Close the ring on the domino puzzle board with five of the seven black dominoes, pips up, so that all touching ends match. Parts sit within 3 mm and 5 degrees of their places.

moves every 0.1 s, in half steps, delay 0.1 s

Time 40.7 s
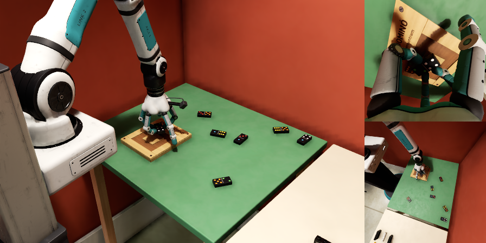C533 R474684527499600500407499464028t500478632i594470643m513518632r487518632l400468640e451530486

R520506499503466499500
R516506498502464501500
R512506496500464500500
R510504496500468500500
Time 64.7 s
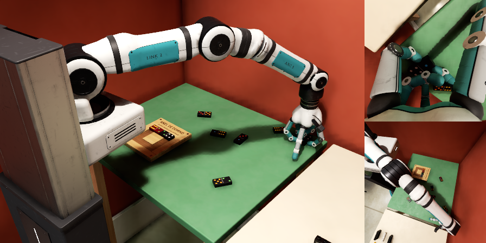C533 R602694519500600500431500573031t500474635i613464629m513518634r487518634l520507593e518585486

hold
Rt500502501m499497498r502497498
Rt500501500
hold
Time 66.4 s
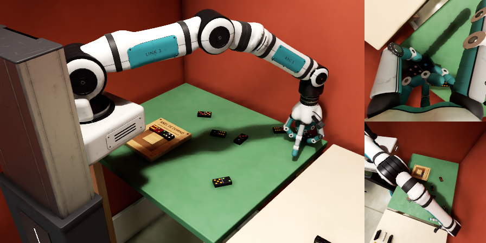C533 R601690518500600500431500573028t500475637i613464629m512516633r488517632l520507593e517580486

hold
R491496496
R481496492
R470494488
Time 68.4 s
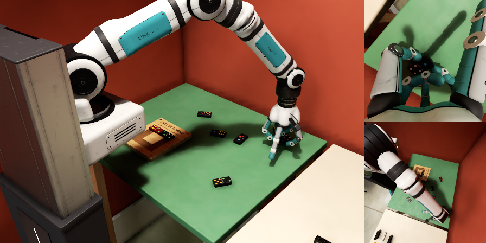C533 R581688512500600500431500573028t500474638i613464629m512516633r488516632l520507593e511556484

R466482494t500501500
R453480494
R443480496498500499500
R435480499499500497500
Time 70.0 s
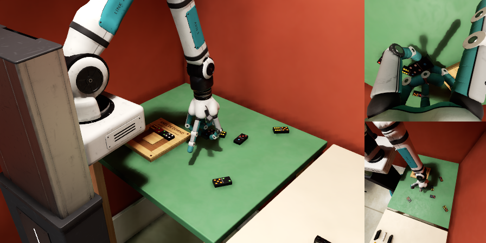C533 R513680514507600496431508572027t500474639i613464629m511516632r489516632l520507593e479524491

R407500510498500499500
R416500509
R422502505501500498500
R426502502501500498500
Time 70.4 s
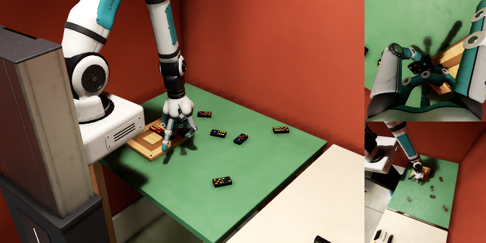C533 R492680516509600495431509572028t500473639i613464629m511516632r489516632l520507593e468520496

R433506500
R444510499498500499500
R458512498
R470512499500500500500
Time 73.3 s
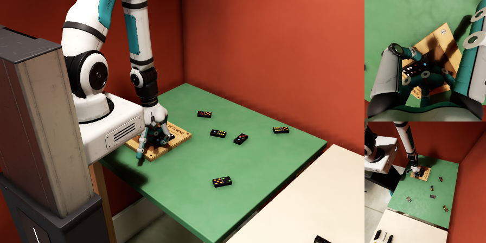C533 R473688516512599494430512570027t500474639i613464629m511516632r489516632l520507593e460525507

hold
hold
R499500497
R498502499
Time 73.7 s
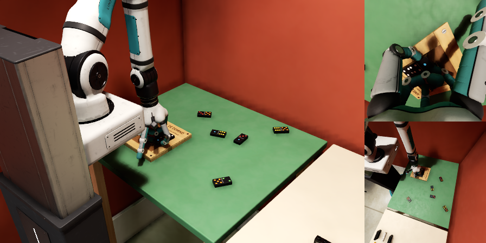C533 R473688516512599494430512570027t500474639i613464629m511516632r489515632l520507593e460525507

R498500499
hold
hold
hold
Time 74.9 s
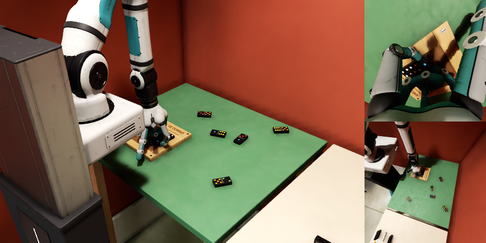C533 R473689517512599494430512570027t500474639i613464629m511516632r489516632l520507593e460526509

R502502496
R501502498
R501498498
Rt500501500
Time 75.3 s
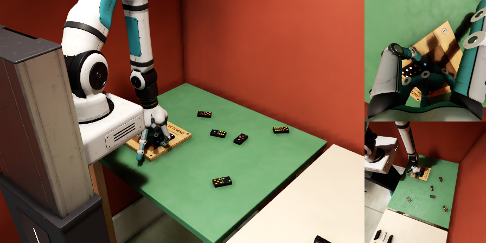C533 R473689517512599494430512570027t500474639i613464629m511516632r489516632l520507593e460526509

hold
Rm499498499
Rr501498499
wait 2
Rt500501500m500499500r500499500
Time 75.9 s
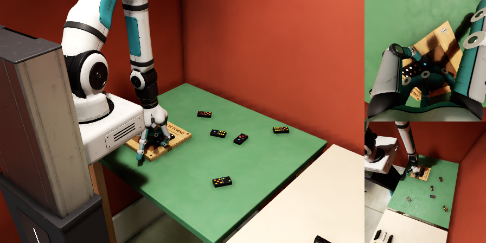C533 R473689517512599494430512570027t500473639i613464629m511515632r489515632l520507593e460526509

Rt500499500m500501500r500501500
Rm501501500r499501500
Rt500498500r499501500
Rt500498501m501501500r499501500
Rt500497499m502503500r498503500l492497521
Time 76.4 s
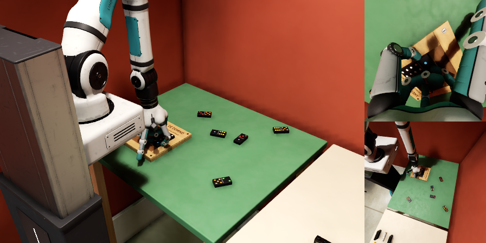C533 R473689517512599494430512570029t500472639i613464629m512516632r488516632l520507593e460526509

R499496497t500497497m504505500r496506500l445482557
R499494497t500497494m504506500r495506500l408470555
R501490498t500501495r497504501l400468532
R501488498l402469503
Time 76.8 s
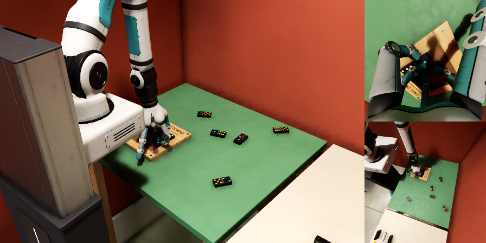C533 R472688516512599495430512570039t500469635i613464629m515521632r485521632l490496638e460525508

R506494502t500502499l394468478
R506498502t500502498l413476455
R503486499t500503497l473492482
R500478496t500500499l498499498
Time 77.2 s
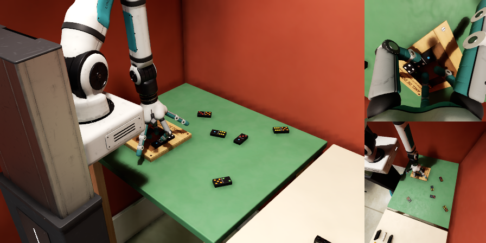C533 R473685517512599495430512570039t500473633i613464629m516523632r484522633l380462622e458523505

R498484495
R499492497l505501505
hold
hold
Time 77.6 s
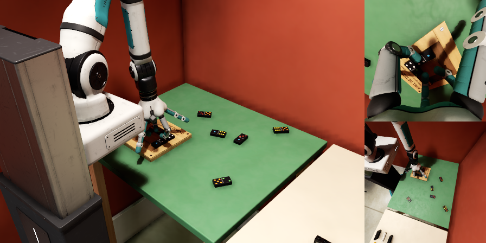C533 R473682517512599494430512570039t500473632i613464629m516523632r484522633l386463628e457520502

hold
R502498496
R506494496500502500500
R510492496502506501500
R516492498502510501500
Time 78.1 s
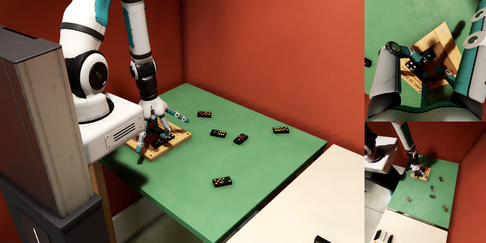C533 R474681517512599494431512571039t500473632i613464629m516523632r484522633l387463629e457520502

R522492498502514501500
R535490499504518502500
R548488500503520503500
R559486503503522503500
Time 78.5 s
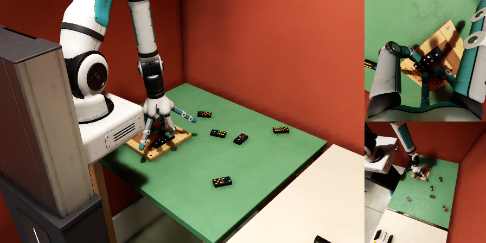C533 R480680517510599495439510579039t500473632i613464629m516523632r484522633l387463629e460519499

R566486501504524502500
R576486505504524502500
R582486506501522503500
R585486504501522503500
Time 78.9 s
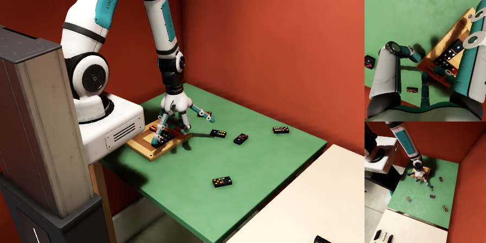C533 R495677518507600496454507589039t500473632i613464629m516523632r484522633l387463629e467519494

R585488503504524502500
R591492505504524502500
R596496507504522502500
R600498509504522502500
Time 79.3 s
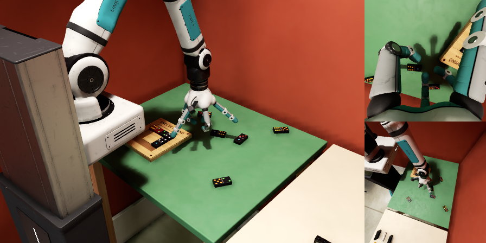C533 R515675520504600497470504595039t500473632i613464629m516523632r484522633l387463629e475522491

R602500509504524502500
R601502513502524501500
R599506517502522501500
R595506515504520502500
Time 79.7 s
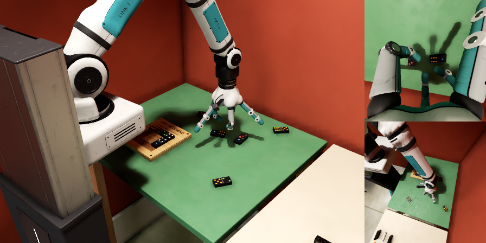C533 R537676523501600498488502599039t500473632i613464629m516523632r484522633l387463629e486529491

R592504512504516502500
R590504513503510499500
R587508514501504498500
R583510513
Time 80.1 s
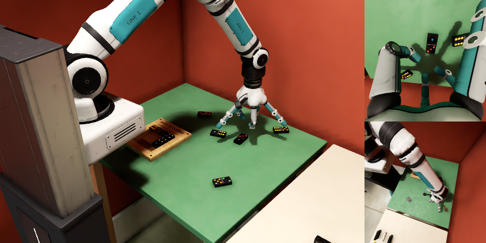C533 R557677526500600500498500600039t500473632i613464629m516523632r484522633l387463629e496539491

R579510513
R570510514
R562512512
R551514512
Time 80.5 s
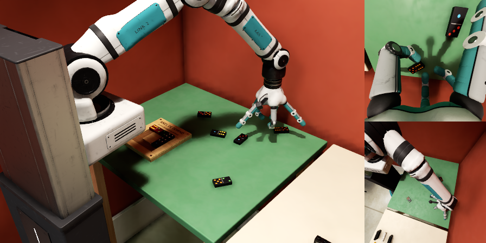C533 R574680530500600500498500600039t500473632i613464629m516523632r484522633l387463629e504551492

R540514512
R529514510
R520512508
R513512505
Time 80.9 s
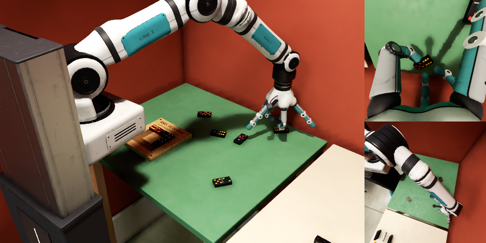C533 R582684532500600500498500600039t500473632i613464629m516523632r484522633l387463629e509561493

R509510504
R507506503
R504504502
R500502500
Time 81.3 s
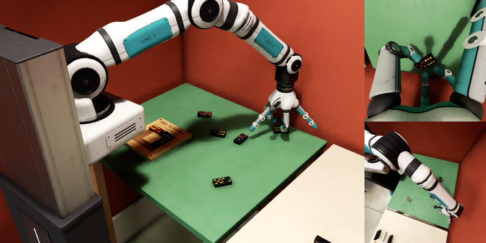C533 R585686533500600500498500600039t500473632i613464629m516523632r484522633l387463629e510565494

hold
hold
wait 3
R497496501
hold
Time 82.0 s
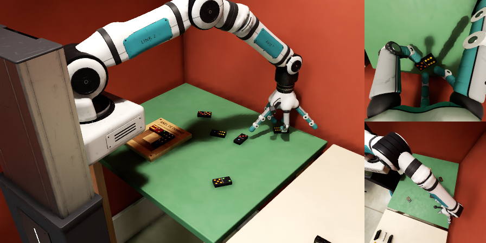C533 R585686533500600500498500600039t500473632i613464629m516523632r484522633l387463629e510566494

hold
hold
R499500502
R502500505
R503500508
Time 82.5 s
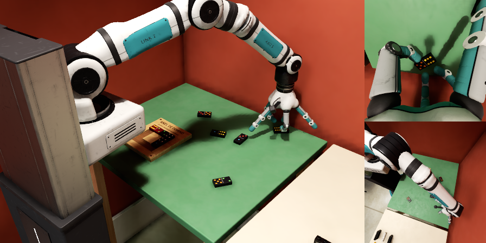C533 R585686534500600500498500600039t500473632i613464629m516523632r484522633l387463629e510566494

R503502508
R504506506
R504508506
R504506506
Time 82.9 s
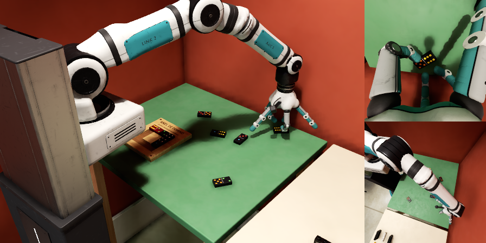C533 R586688536500600500498500600039t500473632i613464629m516523632r484522633l387463629e510568495

R503506508
R502506505
R500508500
R497510497
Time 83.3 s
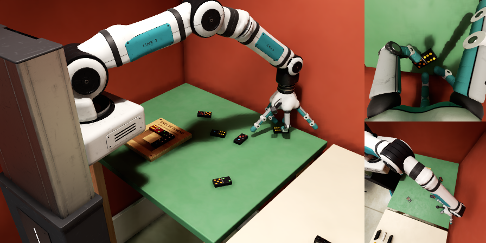C533 R587690537500600500498500600039t500473632i613464629m516523632r484522633l387463629e511572496

R496510498
R498508499
R500508500
R499508497
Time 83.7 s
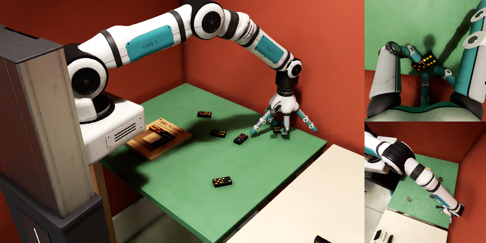C533 R587692537500600500498500600039t500473632i613464629m516523632r484522633l387463629e511573496

R499506497
R498504499
R497504501
R498504499
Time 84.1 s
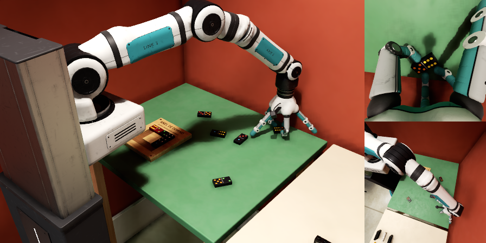C533 R587694537500600500498500600039t500473632i613464629m516523632r484522633l387463629e511575496

R498504499
R498504499
R498502499
R499502497
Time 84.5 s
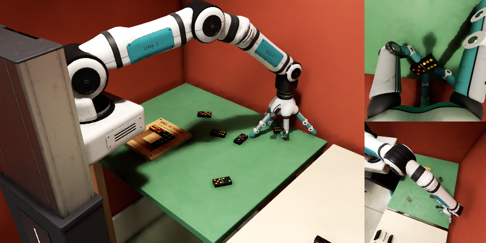C533 R587695537500600500498500600039t500473632i613464629m516523632r484522633l387463629e512576497

hold
R498498499
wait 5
R500496496t500501500m500499500r500499500
R502496494t500505500m498496500r503496500
R502496494
Rt500504500m497496500r503496500
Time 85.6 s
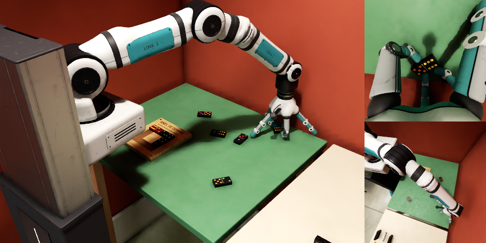C533 R587695537500600500498500600037t500474632i613464629m516522632r484521633l387463629e512576496

Rt500504500m497496500r503496500
Rt500499500m499500500r500499500
Rt500501499i499500501m499499499r501498499l502501502
Rt500502497i496501504m499498498r501498497l506502505
Ri493502506
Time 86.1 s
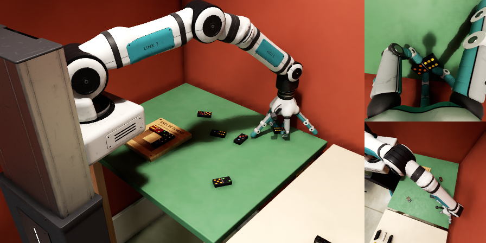C533 R587695537500600500498500600030t500476633i613464629m513519633r487518633l387463629e512576496

Rt500504498i493502506r502497498l506502505
Ri494502505l506502505
Ri494502505m499497499l506502505
Ri494502505l506502505
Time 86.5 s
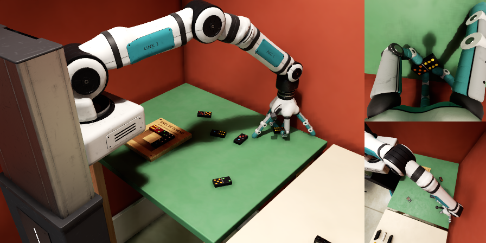C533 R587695537500600500498500600029t500478632i607465634m513519632r487518632l394465635e512576496

Ri495501504l506502504
Ri502499498l497499498
Ri502499498l498499498
Ri501500499l496499497
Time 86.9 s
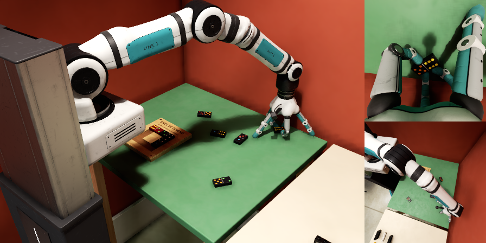C533 R587694537500600500498500600029t500478632i605466636m513518632r487518632l395466636e512576496

Ri502500499
hold
hold
Ri503500498
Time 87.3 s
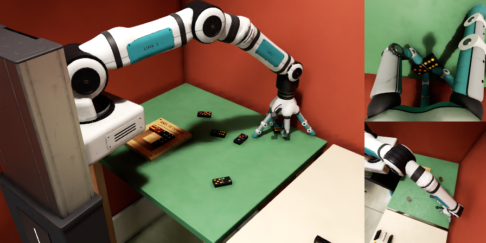C533 R587695537500600500498500600029t500478632i607466635m513518632r487518632l394466635e512576496

hold
hold
Ri502499498
Ri502499498l499499499
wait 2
R498496499i501499499
R499494497l499500499
R498488499
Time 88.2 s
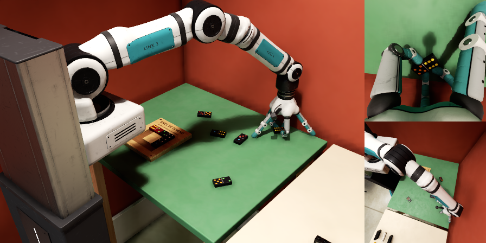C533 R587695537500600500498500600029t500478632i609465633m513518632r487518632l393465635e512576496

R494482498
R490478498
R487476499
R479478498500504500500
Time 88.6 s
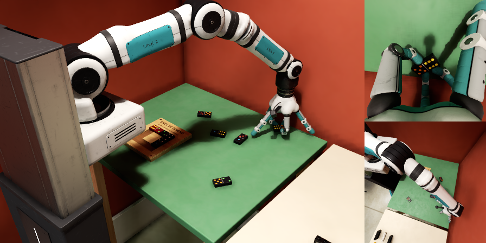C533 R586692536501600500498500600029t500478632i609465632m513518632r487518632l395466636e511572496

R471476497500508500500
R463476496500514500500
R455476494500520500500
R446476495499526502500
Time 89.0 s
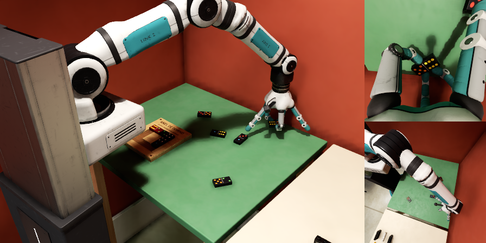C533 R581687536501600500504500600029t500478632i610465632m513518632r487518632l395466636e508563496

R440476495499530502500
R432480496500534500500
R426482496500538500500
R422484496500538500500
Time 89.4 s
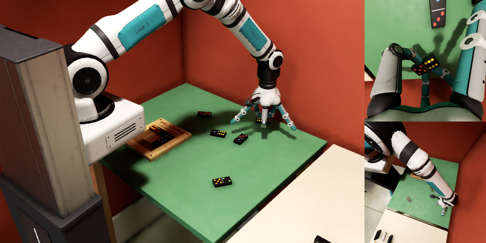C533 R568683535501600500526500596029t500478632i610465632m513518632r487518632l395466636e502551496

R420486495499538502500
R417488496499538502500
R415490497500538500500
R410492498500538500500
